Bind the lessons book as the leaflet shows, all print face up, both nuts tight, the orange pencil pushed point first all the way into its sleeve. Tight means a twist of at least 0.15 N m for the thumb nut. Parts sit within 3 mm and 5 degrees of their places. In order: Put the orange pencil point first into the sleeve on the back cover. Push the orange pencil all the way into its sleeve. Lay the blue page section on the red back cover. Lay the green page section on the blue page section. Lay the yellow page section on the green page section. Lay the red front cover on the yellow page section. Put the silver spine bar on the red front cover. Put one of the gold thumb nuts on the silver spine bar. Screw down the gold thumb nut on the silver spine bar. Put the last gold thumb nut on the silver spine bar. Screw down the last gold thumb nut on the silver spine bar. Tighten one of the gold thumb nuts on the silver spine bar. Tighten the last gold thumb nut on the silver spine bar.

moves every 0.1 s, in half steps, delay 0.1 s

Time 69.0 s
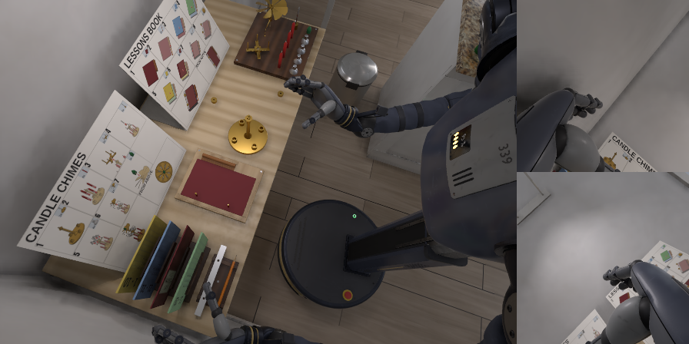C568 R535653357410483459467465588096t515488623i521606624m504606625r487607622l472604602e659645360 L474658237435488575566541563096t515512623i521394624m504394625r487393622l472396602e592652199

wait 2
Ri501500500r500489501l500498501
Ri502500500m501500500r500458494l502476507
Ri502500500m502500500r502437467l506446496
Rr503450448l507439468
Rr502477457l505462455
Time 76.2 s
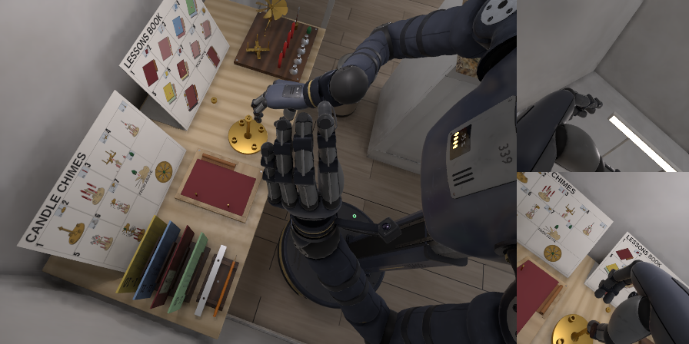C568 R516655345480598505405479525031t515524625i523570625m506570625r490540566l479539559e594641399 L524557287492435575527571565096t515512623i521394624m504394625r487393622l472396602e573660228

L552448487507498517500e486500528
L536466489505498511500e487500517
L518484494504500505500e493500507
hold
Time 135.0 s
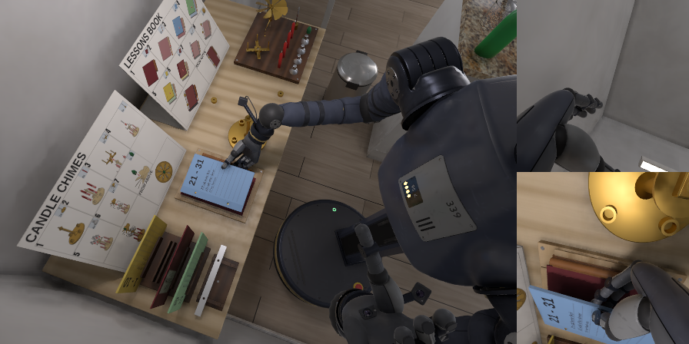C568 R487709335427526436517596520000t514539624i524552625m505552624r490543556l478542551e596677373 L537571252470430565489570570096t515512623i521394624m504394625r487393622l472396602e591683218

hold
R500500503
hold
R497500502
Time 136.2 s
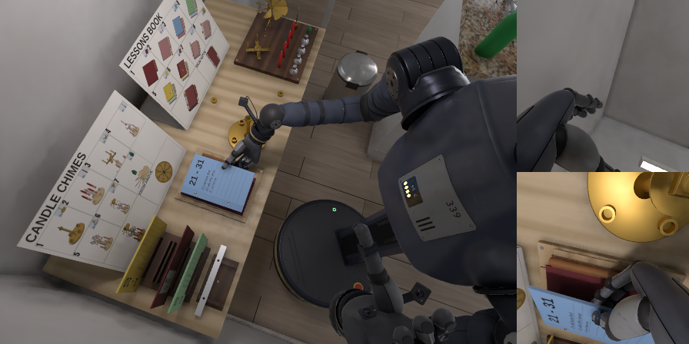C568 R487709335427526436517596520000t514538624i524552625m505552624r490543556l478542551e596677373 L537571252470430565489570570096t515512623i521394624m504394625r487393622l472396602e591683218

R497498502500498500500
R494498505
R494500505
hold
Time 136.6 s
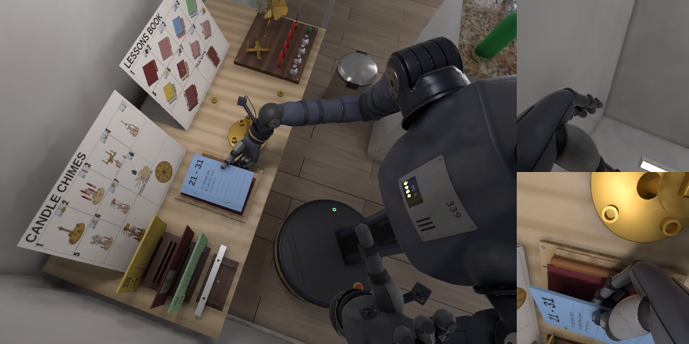C568 R486709335428527436517596521000t514538624i524552625m505552624r490543556l478542551e595677373 L537571252470430565489570570096t515512623i521394624m504394625r487393622l472396602e591683218

hold
R500500503
R501502502
hold
R501500502
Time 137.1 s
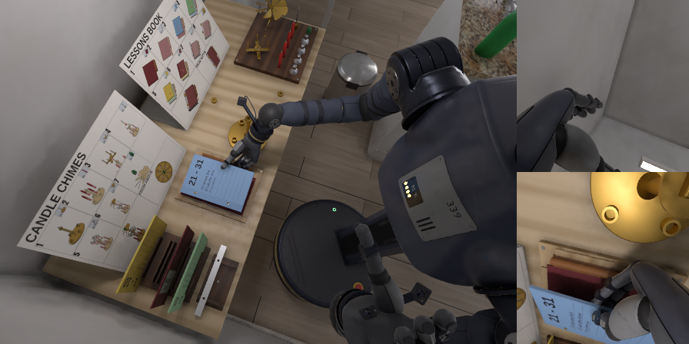C568 R486710335428526436517596520000t514538624i524552625m505552624r490543556l478542551e595677373 L537571252470430565489570570096t515512623i521394624m504394625r487393622l472396602e591683218

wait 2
R500500503
R498498504
R496498505i495480489m500484490
R498500504
R501500502
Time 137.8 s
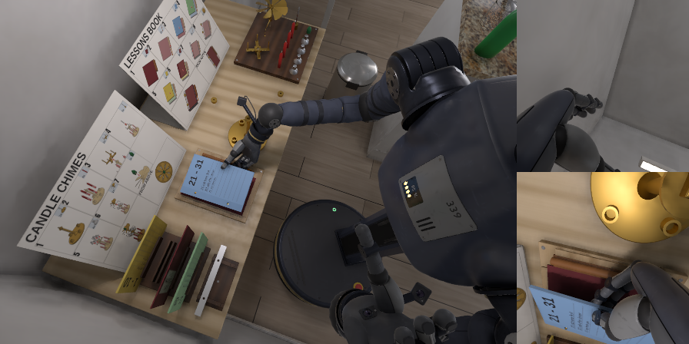C568 R486709335428527436517596521000t514539623i522552625m505552624r490543556l478542551e595677373 L537571252470430565489570570096t515512623i521394624m504394625r487393622l472396602e591683218

R506500501
hold
R504500499
R503500500
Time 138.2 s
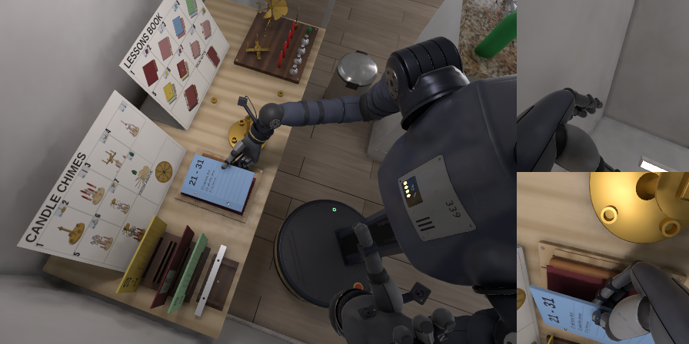C568 R487710335428526436517596521000t514539623i522552625m505553624r490543556l478542551e596677373 L537571252470430565489570570096t515512623i521394624m504394625r487393622l472396602e591683218

R500500503
hold
R498498504
hold
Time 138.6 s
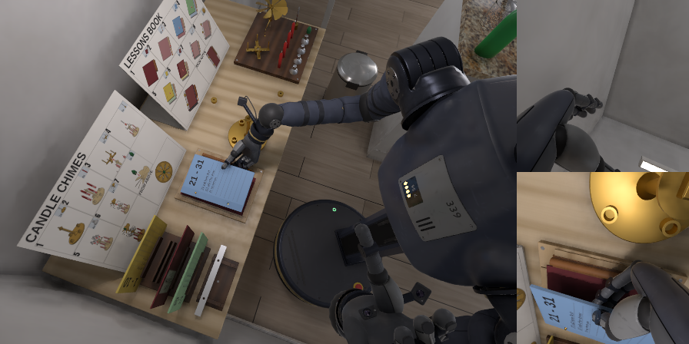C568 R486710335428527436517596521000t514539623i522552625m505552624r490543556l478542551e595677373 L537571252470430565489570570096t515512623i521394624m504394625r487393622l472396602e591683218

hold
R500500503
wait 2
R500500500
R500502500
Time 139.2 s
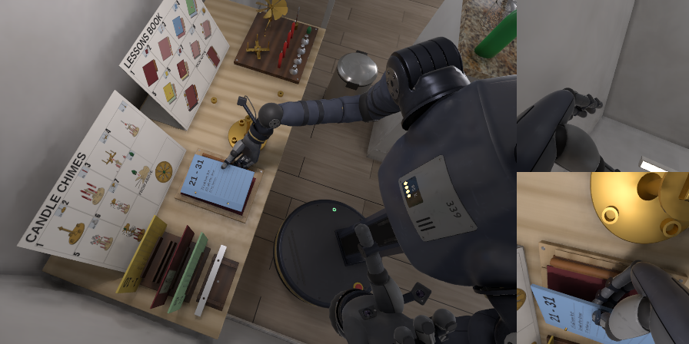C568 R486710335428527436517596521000t514539623i522552625m505552624r490543556l478542551e595677373 L537571252470430565489570570096t515512623i521394624m504394625r487393622l472396602e591683218

R500502500
hold
hold
R500500500
R502502499500502500500
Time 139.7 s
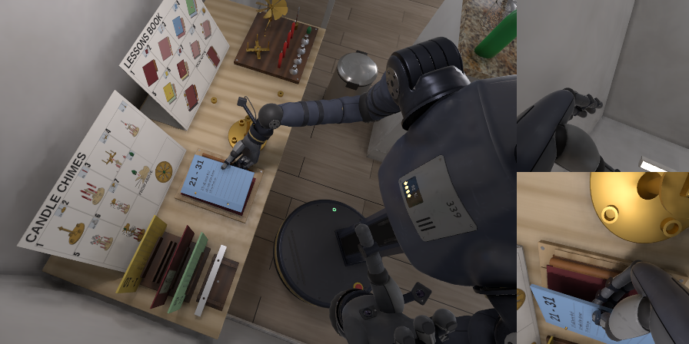C568 R486710335428527436517596521000t514539623i522552625m505552624r490543556l478542551e595677373 L537571252470430565489570570096t515512623i521394624m504394625r487393622l472396602e591683218

R502502496
R502500496500502500500
R504500495498502501500
R502500496498502501500
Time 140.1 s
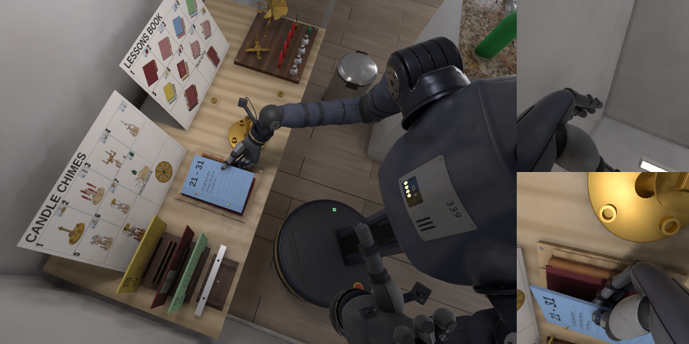C568 R486710335427527437518596521000t514539623i522552625m505552624r490543556l478542551e596678372 L537571252470430565489570570096t515512623i521394624m504394625r487393622l472396602e591683218

hold
hold
R497500500500498500500
R498502501
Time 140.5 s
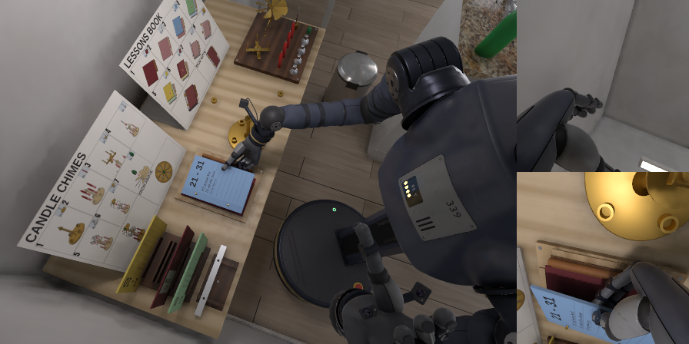C568 R487710334427526437517596520000t514539623i522552625m505552624r490543556l478542551e596678372 L537571252470430565489570570096t515512623i521394624m504394625r487393622l472396602e591683218

R498502501
hold
hold
hold
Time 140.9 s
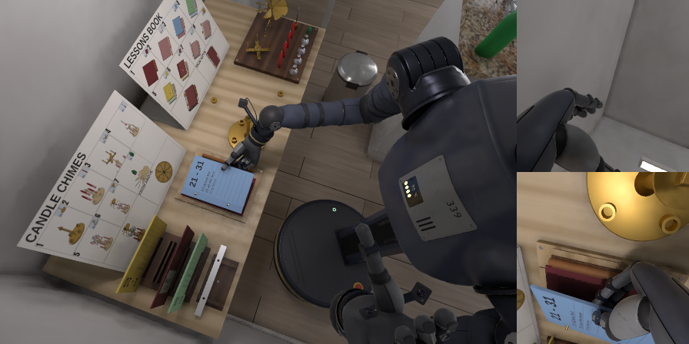C568 R486710335427527437518596520000t514539624i522552625m505552624r490543556l478542551e596678372 L537571252470430565489570570096t515512623i521394624m504394625r487393622l472396602e591683218

R498494497514498495500t504527487i497485493m500488493
R498488494530498491500t501510497i499495498m500496498
R496486491536500489500t500499500i502500500m500501500
R495488486538500487500t500498500i504501500m500502500e459518463
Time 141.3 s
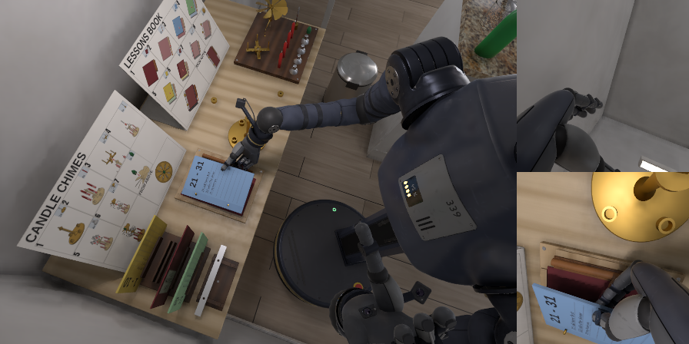C568 R486709334429541443523590537001t514538624i521554625m504553624r490543556l478542551e591679371 L537571252470430565489570570096t515512623i521394624m504394625r487393622l472396602e591683218

R493490487536500489500t500496500i501502500m500503500e458522449
R494494492536500489500t500496500i500503500m500504500e461520447
R495500494536500489500t501492500i501510500m501508501r500498504l501498503e461514459
R495506494536502489500t501492500i502509500m501508501l500498504e460508472
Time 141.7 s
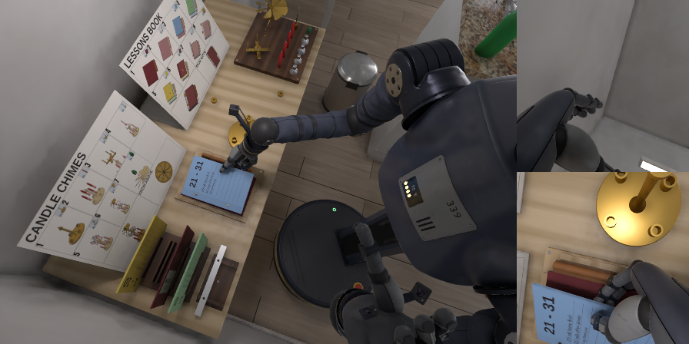C568 R486709333434561456530575559011t514532624i522559625m505559625r490543556l478542552e583683362 L537571252470430565489570570096t515512623i521394624m504394625r487393622l472396602e591684219

R498510497536502489500t501496501m501506501r500498507l500498506e463506470
R499510498535502487500i501502500r500500504l500499505e471506464
R502506503529502489500t500501500m501501500r500500502l501499505e478504474
R504502512521502492500t500501500r500500502l501500506
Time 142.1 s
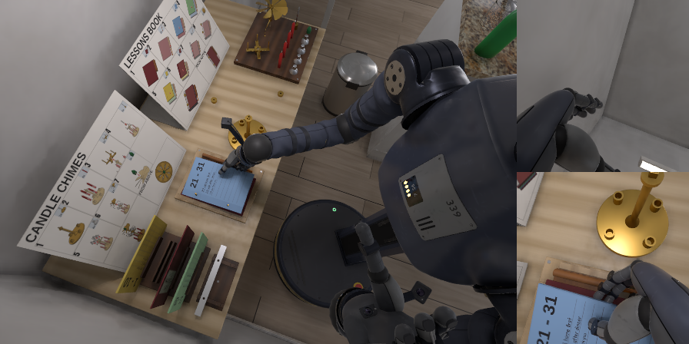C568 R486711335440575473536556575021t515528625i524565625m506564625r490541563l478539558e577683356 L537571252470430565489570570096t515512623i521394624m504394625r487393622l472396602e591683219

R507498520515500497500r500500502l501500503
R509492526510500497500r500500502l501500500
R509480523509500496500r500500502l500500498e500500497
R506466515510498497500r500499501e497504482
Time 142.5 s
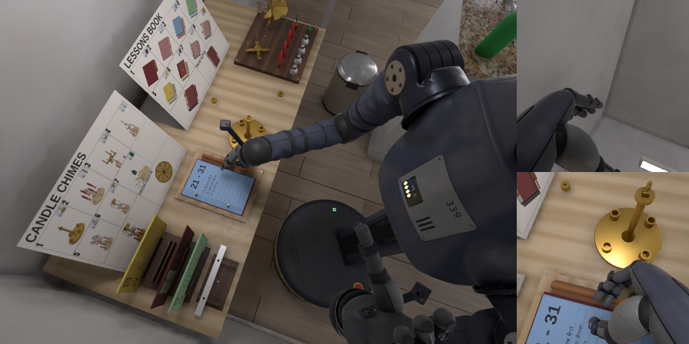C568 R488709340442579480537547580021t515529625i524565625m506565625r490541565l479539561e576683357 L537571252470430565489570570096t515512623i521394624m504394625r487393622l472396602e591683218

R500444497511486502500r500499501
R495430484514472505500
R492430471515466507500
R490440463515464507500
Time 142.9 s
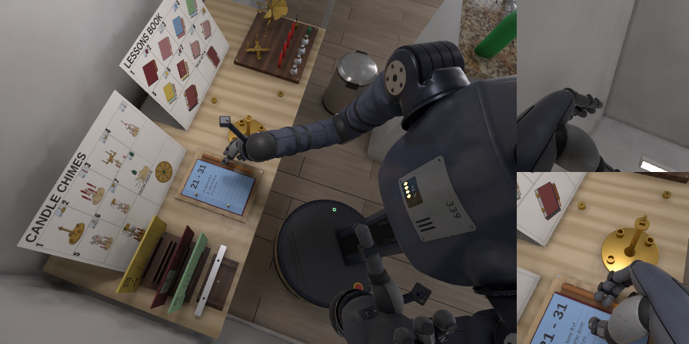C568 R487696337443579478522540589021t515529625i524565625m506565625r490540566l479539560e572683358 L537571252470430565489570570096t515512623i521394624m504394625r487393622l472396602e591683219

R489454451513464508500e466490515
R486464443513464508500
R486474436513464508500
R485482432515464507500
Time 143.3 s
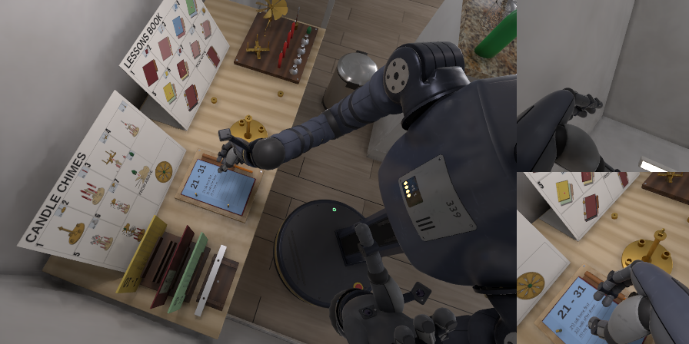C568 R485688325446579471495531595021t515529625i524565625m506565625r490540566l479539560e565681360 L537571252470430565489570570096t515512623i521394624m504394625r487393622l472396602e591683219

R485486432515464507500
R482488431513464508500e468492496
R484488430513464508500e466490497
R487490431513464508500e467492492
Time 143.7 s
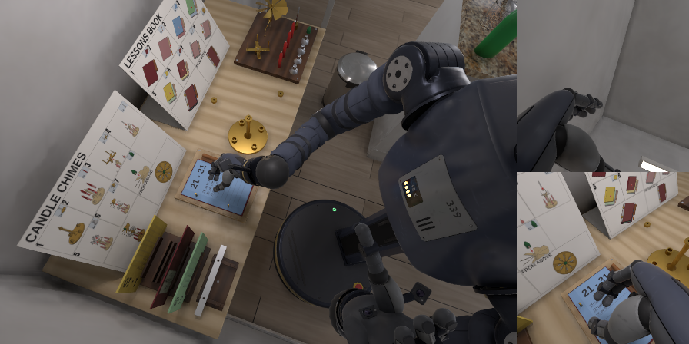C568 R481685310450580466468519593021t515529625i524565625m506565625r490540566l479539560e557679358 L537571252470430565489570570096t515512623i521394624m504394625r487393622l472396602e591683218

R486488429513464508500e468492486
R483484429513464508500e464490484
R481484432513464508500
R481486432513464508500
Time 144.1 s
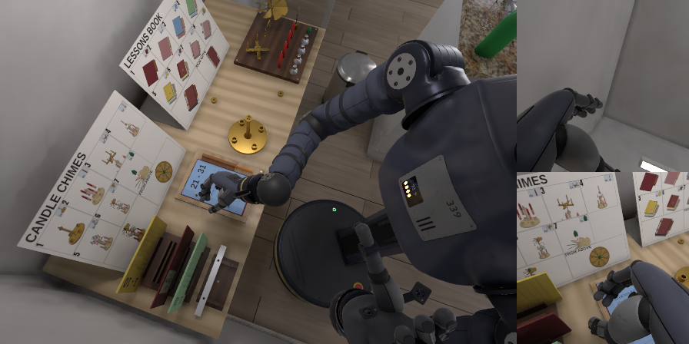C568 R478682294455581462444507582021t515529625i524565625m506565625r490540566l479539560e550677354 L537571252470430565489570570096t515512623i521394624m504394625r487393622l472396602e591683219

R483488429513464508500
R482492424515464507500
R479496419515464507500e460482475
R475500417513464508500e458480473
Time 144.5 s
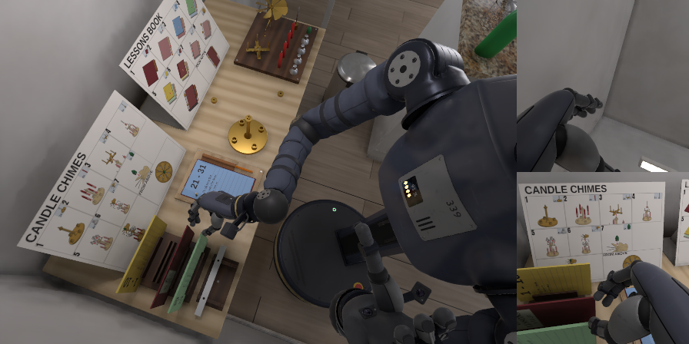C568 R474681278461583460424496565021t515529625i524565625m506565625r490540566l479539560e542674349 L537571252470430565489570570096t515512623i521394624m504394625r487393622l472396602e591683219

R469506413512464506500e453474472
R468512415512466506500e453472470
R471512432509474506500
R480510452505482504500
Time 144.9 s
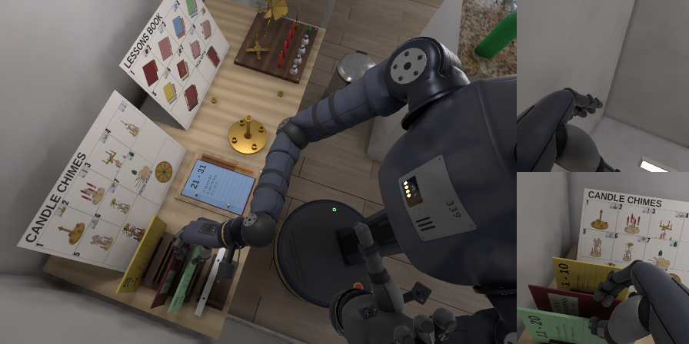C568 R467683261467585459411487544021t515529625i524565625m506565625r490540566l479539560e533669342 L537571252470430565489570570096t515512623i521394624m504394625r487393622l472396602e591683219

R491504477502490503500
R498500494501496502500
hold
hold
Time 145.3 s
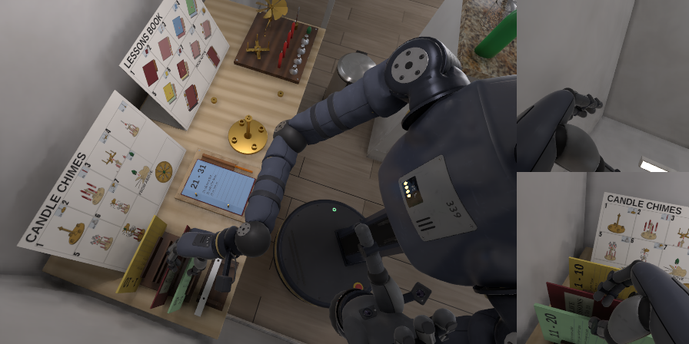C568 R466683258468585459409485540021t515529625i524565625m506565625r490540566l479539560e532668341 L537571252470430565489570570096t515512623i521394624m504394625r487393622l472396602e591683219

R500510500
R502522499
R502532499
R500536500
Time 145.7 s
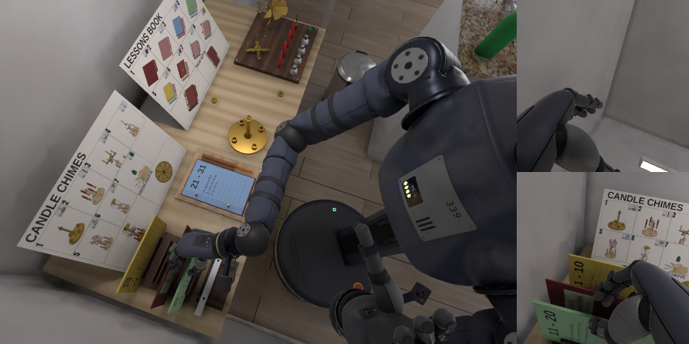C568 R466687258468585459409485540021t515529625i524565625m506565625r490540566l479539560e533669341 L537571252470430565489570570096t515512623i521394624m504394625r487393622l472396602e591683218

R500534500
R500528500501500502500t500505500i500496500m500496500
R502516499m500495500
Rt500505500i500495500m500495500
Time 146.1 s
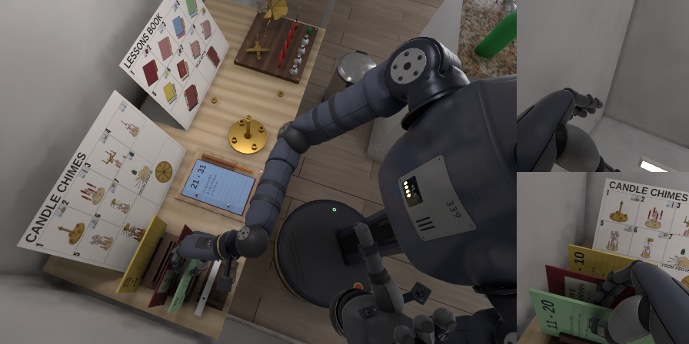C568 R466693258468586460410485540015t515532625i524562625m506562625r490540566l479539560e535671341 L537571252470430565489570570096t515512623i521394624m504394625r487393622l472396602e591683218

Rt500505500i500495500m500495500
Rt500505500i500495500m500495500
Rt500505500i500495500m500495500
Rt500505500i500495500m500495500
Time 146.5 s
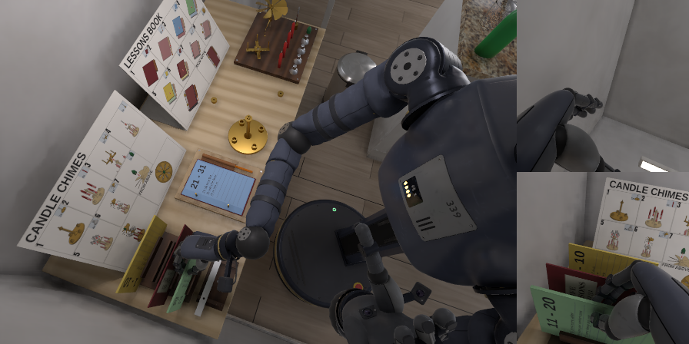C568 R466693258468585459410485540004t515537625i524556625m506556626r490540566l479539560e535671341 L537571252470430565489570570096t515512623i521394624m504394625r487393622l472396602e591683218

Rt500501500i500495500m500499500
Rt500508497i499497499m500496498
Rt502524490i497490495m499489494r500501498l500500498
Rt505537481i496484492m498483490r500500497
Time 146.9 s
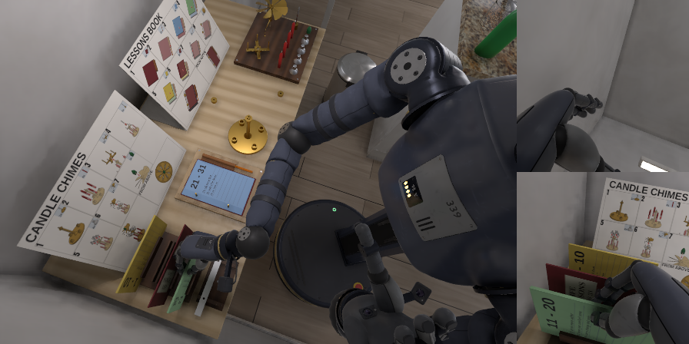C568 R466693258468585459410485540000t515539624i523554626m507554625r490540566l479539559e535671341 L537571252470430565489570570096t515512623i521394624m504394625r487393622l472396602e591683218

R500498500t506539478i496481491m498481489r500500497l501500497
R500486500i496481490m498481488r500500497e491494504
R498470501r500500497l501501497
R501450504r500500497
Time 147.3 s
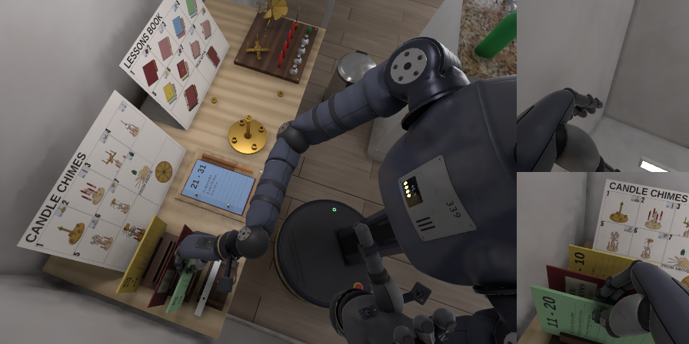C568 R466690258467585459410484540000t515540624i524554625m506554625r490540562l479540556e534670341 L537571252470430565489570570096t515512623i521394624m504394625r487393622l472396602e591683219

R503430508i495481491r500500497l500500498
R507412517r500501497l500500498e477482506
R507402527e473476510
R506400533497502500500i497480490m499481489r500501498l500501498e471476508
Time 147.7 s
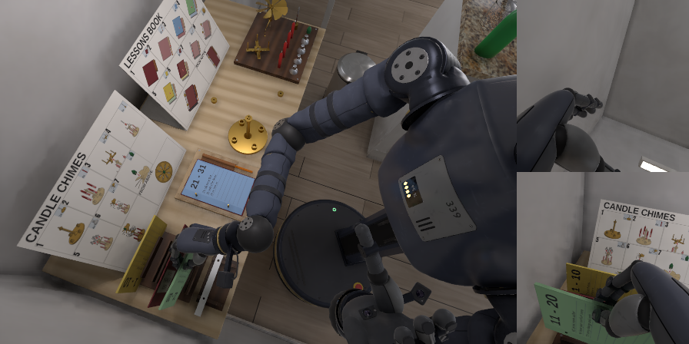C568 R467673261467585459410484540000t515541624i522555625m505554625r490541558l479540553e529666342 L537571252470430565489570570096t515512623i521394624m504394625r487393622l472396602e591683218

R506406535495506496500e475478506
R509422540491510494500
R511440546488512494500t505537479r499501499l500501499
R514458557483516493500
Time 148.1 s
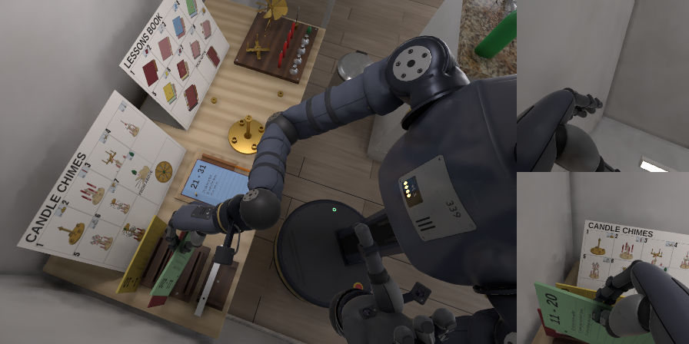C568 R469656270467584456412490546000t515540624i522555625m507553625r490541557l478541552e526663344 L537571252470430565489570570096t515512623i521394624m504394625r487393622l472396602e591683218

R515468565480520492500
R518478569479522491500
R519484568477522489500e520514528
R520494565476524488500
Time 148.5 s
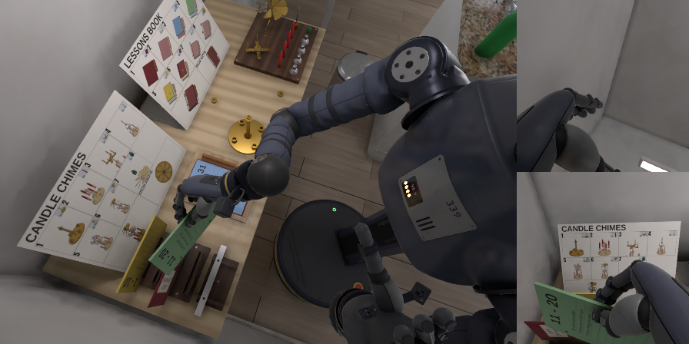C568 R473650284465578448420505560000t515540624i522555625m507554625r490542556l478542551e530666350 L537571252470430565489570570096t515512623i521394624m504394625r487393622l472396602e591683218

R517504562477524489500
R518514559477524489500
R518520559477524489500
R519524553477524489500
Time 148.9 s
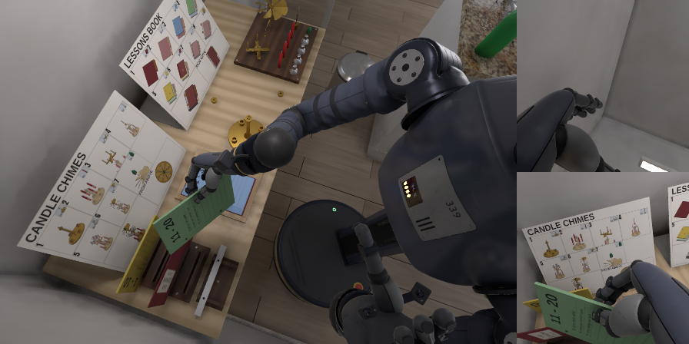C568 R476652296461571441433522571000t515540624i522555625m507554625r490542556l478542551e539672354 L537571252470430565489570570096t515512623i521394624m504394625r487393622l472396602e591683218

R517528547477524489500
R514534547476524488500e557524521
R515540548475524489500e564522523
R515544548476524490500
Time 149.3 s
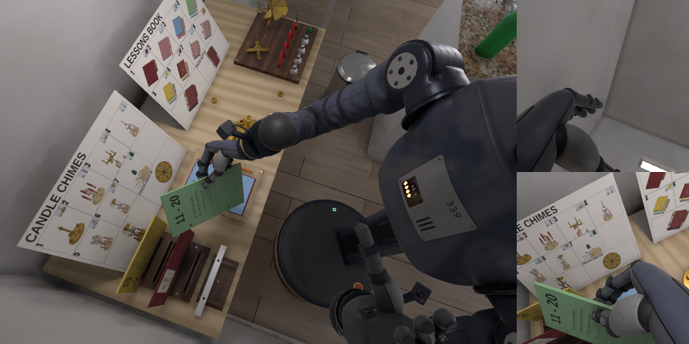C568 R480659307456563436449541575000t515540624i522554625m507554625r490542556l478542551e552677359 L537571252470430565489570570096t515512623i521394624m504394625r487393622l472396602e591683218

R515548548477524489500
R513548545477524489500
R513548542477524489500
R513548542477524489500
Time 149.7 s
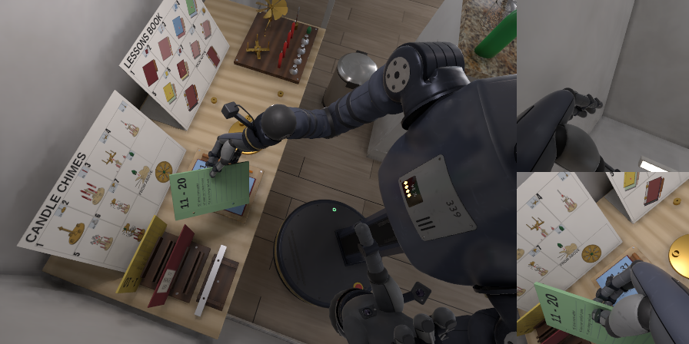C568 R482669316449556434466557575000t515540624i522554625m507554625r490542556l478542551e567681360 L537571252470430565489570570096t515512623i521394624m504394625r487393622l472396602e591683218

R512550541477524489500
R510550542476524490500e563506499
R513550542476524490500
R514550544477524489500
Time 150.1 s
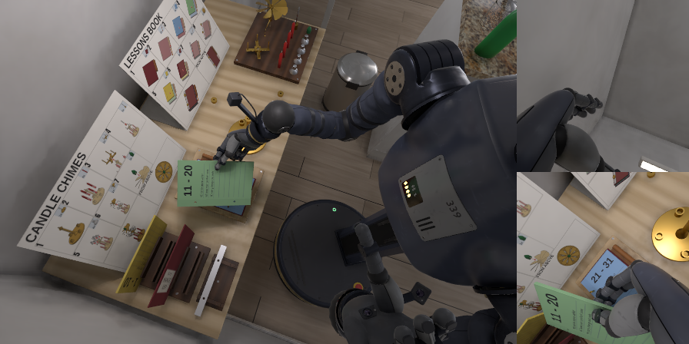C568 R485680326442548434484572567000t515540624i522554625m507554625r490542556l478542551e581683359 L537571252470430565489570570096t515512623i521394624m504394625r487393622l472396602e591683218

R513548542477522489500e549498506
R513548542476524490500e546492523
R514552544476524490500e545492514
R513552542476524488500e541494505
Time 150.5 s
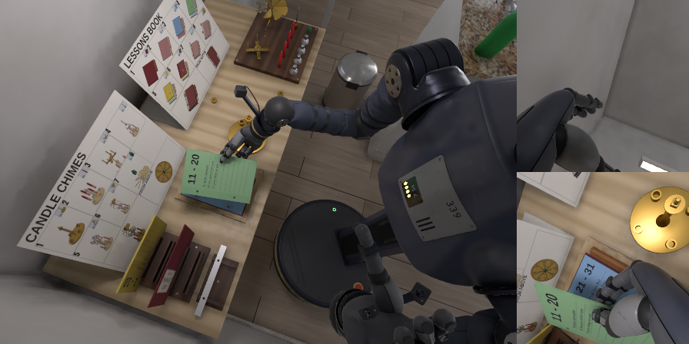C568 R487691335434541437500584555000t515540624i522554625m507554625r490542556l478542551e592682361 L537571252470430565489570570096t515512623i521394624m504394625r487393622l472396602e591683218

R510550542477522489500e533490518
R510544537481520491500e527490517
R508534531485514493500
R506518518490508497500
